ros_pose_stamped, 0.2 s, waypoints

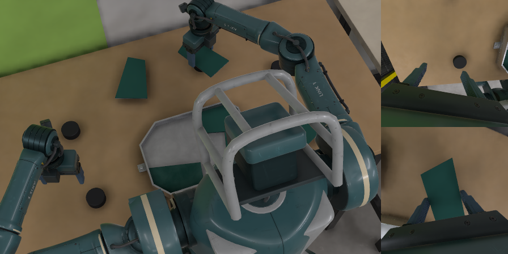R 615 -87 63, 0 0 -100, 50 -86 0, 75. L 313 390 131, 0 0 -100, -32 -95 0, 83. Base. Camera -300 235 1329, 47 -14 -87, -32 -95 -2
right_pose: {position: {x: 0.6148, y: -0.0869, z: 0.0634}, orientation: {x: -0.966, y: -0.260, z: -0.002, w: 0.001}}
right_gripper: {position: 0.0749}
left_pose: {position: {x: 0.3131, y: 0.3895, z: 0.1307}, orientation: {x: 0.986, y: -0.164, z: 0.000, w: 0.001}}
left_gripper: {position: 0.0828}
base: {forward: 0.0000, left: 0.0000, turn_left: 0.000}

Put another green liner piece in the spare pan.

right_pose: {position: {x: 0.5068, y: -0.0587, z: 0.0825}, orientation: {x: -0.776, y: -0.631, z: 0.000, w: 0.000}}
right_gripper: {position: 0.0719}
left_pose: {position: {x: 0.3130, y: 0.3894, z: 0.1308}, orientation: {x: 0.987, y: -0.160, z: 0.000, w: 0.001}}
base: {forward: -0.0007, left: 0.0001, turn_left: 0.000}
